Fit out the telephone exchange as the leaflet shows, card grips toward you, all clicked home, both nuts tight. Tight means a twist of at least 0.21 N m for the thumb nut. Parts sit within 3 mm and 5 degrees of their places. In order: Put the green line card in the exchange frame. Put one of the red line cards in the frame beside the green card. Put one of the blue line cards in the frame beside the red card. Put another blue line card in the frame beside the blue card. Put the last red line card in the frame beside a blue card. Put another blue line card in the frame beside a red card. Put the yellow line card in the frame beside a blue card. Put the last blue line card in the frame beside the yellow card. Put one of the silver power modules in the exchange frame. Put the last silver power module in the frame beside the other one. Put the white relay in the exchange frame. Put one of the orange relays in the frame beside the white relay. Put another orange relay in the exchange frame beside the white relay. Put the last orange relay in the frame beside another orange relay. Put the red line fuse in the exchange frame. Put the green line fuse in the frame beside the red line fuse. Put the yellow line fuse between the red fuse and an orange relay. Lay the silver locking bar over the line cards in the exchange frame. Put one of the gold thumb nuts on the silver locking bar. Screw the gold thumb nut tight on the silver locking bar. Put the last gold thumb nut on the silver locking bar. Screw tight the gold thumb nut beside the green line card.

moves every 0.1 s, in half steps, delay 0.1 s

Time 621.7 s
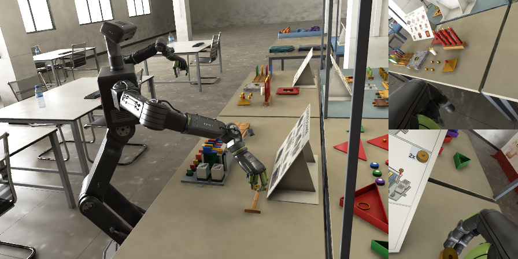C521 R539663523502600498566497425020t515528625i524563625m506563626r490542556l478542551e455584518 L464603768501600498415500447035t515488624i515419626m506457574r490459566l478461559e372580771

B493536501
B495526500
B497515500
hold
hold
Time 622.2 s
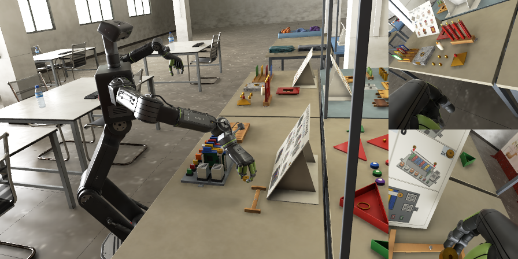C521 R534663535502600498567497425020t515528625i524563625m506563625r490542556l478542551e450584530 L459602780501600498415500447035t515488624i515419626m506457574r490459566l478461559e367580782

hold
hold
hold
hold
hold
